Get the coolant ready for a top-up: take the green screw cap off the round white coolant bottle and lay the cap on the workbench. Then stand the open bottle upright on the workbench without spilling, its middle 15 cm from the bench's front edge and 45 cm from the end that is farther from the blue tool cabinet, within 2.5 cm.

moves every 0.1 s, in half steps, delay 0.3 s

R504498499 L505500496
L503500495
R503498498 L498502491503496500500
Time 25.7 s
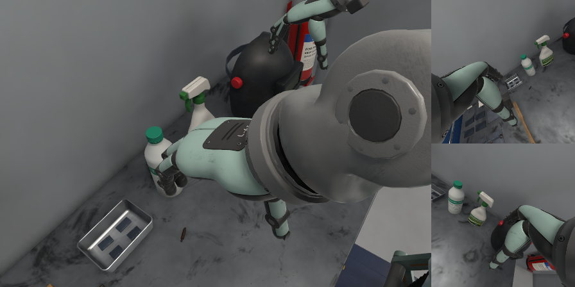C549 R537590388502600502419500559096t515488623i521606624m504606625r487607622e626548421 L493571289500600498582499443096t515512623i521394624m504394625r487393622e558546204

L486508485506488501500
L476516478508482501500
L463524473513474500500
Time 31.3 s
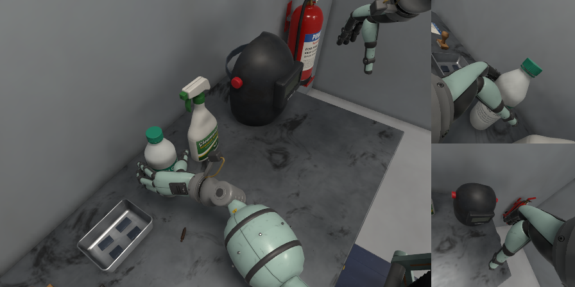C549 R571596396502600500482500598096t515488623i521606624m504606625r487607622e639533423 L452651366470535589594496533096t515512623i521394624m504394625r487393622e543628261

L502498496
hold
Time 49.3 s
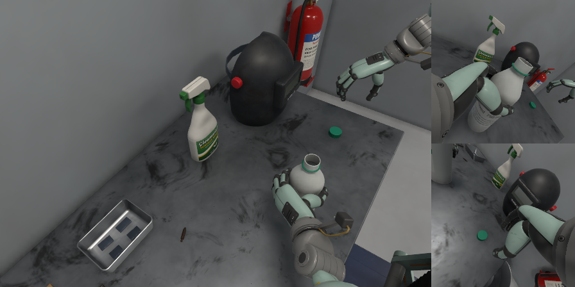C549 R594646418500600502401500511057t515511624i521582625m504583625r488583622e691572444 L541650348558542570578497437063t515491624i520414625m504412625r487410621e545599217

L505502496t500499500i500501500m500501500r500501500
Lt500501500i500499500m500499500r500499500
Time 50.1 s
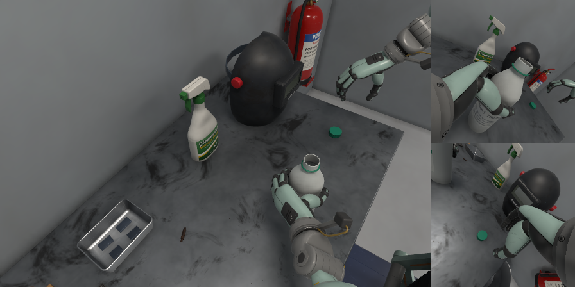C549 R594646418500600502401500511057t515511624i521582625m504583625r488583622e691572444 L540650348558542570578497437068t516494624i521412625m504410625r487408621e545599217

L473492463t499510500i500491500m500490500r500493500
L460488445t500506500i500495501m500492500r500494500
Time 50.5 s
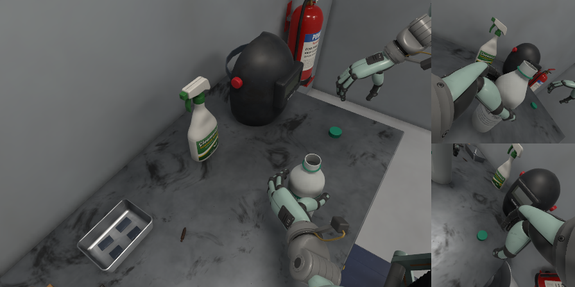C549 R594646418500600502401500511057t515511624i521582625m504583625r488583622e691572444 L537650345558542570578497437090t515506624i521402625m504400626r487400621e545596216

L462476438m500501500r501500500
L469476448m500502500r500502500
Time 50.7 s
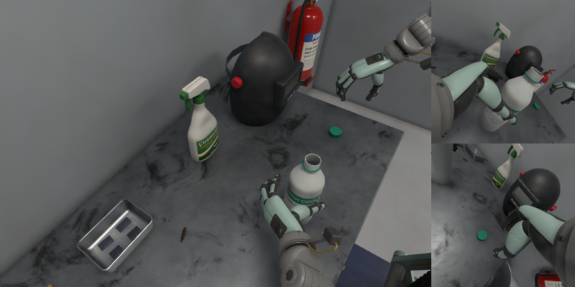C549 R594646418500600502401500511057t515511624i521582625m504583625r488583622e691572444 L532648339558542570578497437096t515509624i521398625m504395626r487396621e545591214

L475480458m500502500
L486488475r500502500
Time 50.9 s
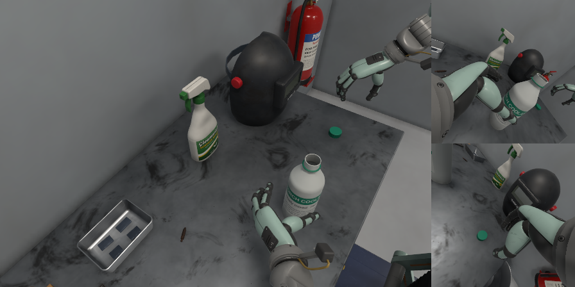C549 R594646418500600502401500511057t515511624i521582625m504583625r488583622e691572444 L527646332558542570578497438096t515509624i521397625m504395626r487394621e547585210

hold
hold
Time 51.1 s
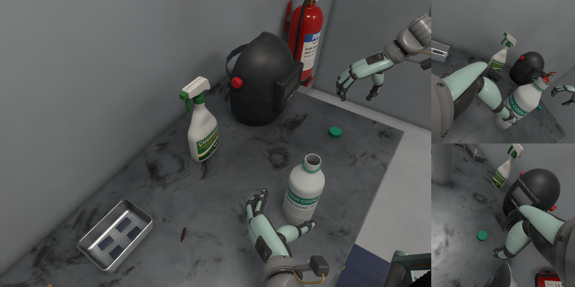C549 R594646418500600502401500511057t515511624i521582625m504583625r488583622e691572444 L524643327558542570578497437096t515509624i521397625m504396626r487395621e549582207

hold
hold
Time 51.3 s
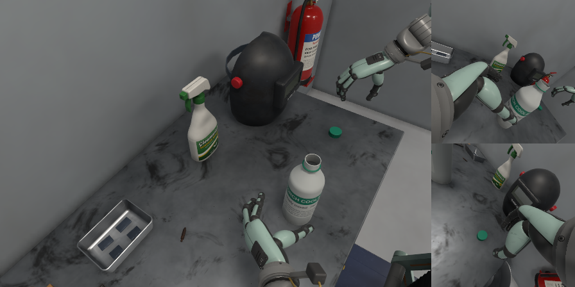C549 R594646418500600502401500511057t515511624i521582625m504583625r488583622e691572444 L523642325558542570578497437096t515509624i521397625m504396626r487397621e550581206

hold
L502500499
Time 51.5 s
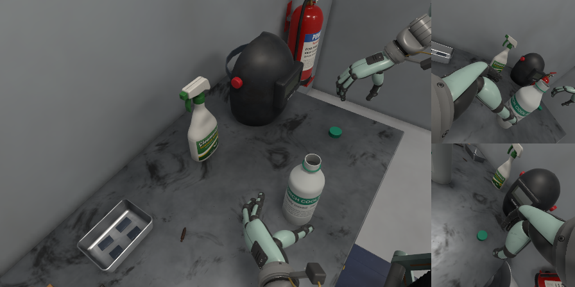C549 R594646418500600502401500511057t515511624i521582625m504583625r488583622e691572444 L523643325558542570578497437096t515509624i521397625m504397626r488397621e550581206

hold
hold
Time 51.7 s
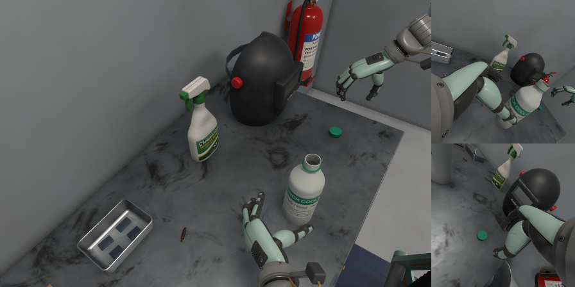C549 R594646418500600502401500511057t515511624i521582625m504583625r488583622e691572444 L523643325558542570578497437096t515509624i521397625m504397626r488397621e550581206

hold
hold
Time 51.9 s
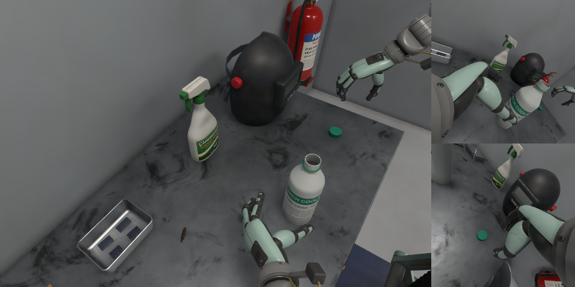C549 R594646418500600502401500511057t515511624i521582625m504583625r488583622e691572444 L522643325558542570578497437096t515509624i521397625m504397626r488397621e550581206

hold
hold
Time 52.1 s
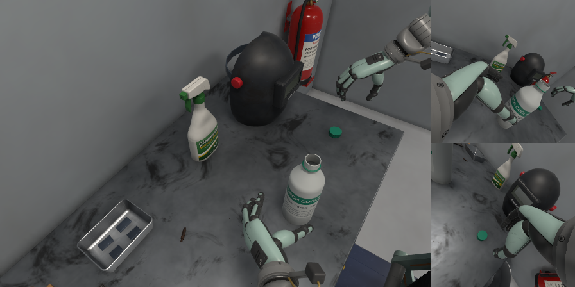C549 R594646418500600502401500511057t515511624i521582625m504583625r488583622e691572444 L522643325558542570578497437096t515509624i521397625m504397626r488397621e550581206

done
